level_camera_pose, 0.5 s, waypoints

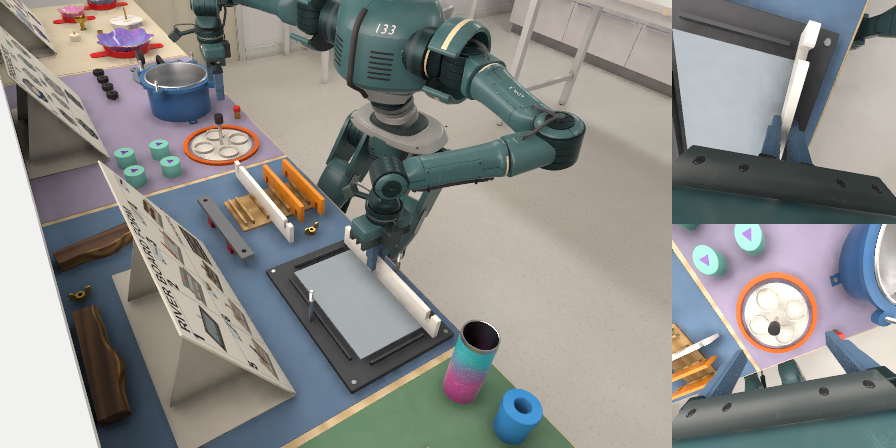R -292 562 1213, 0 100 0, -36 0 93, 110. L 114 689 700, -1 100 1, 84 0 54, 10. Base. Camera 733, 3 65 76, 100 -5 0
R427641553500600500464500593110 L529672425499600501584500554010 B500500500

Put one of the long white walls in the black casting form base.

L528673425499600501584500554024
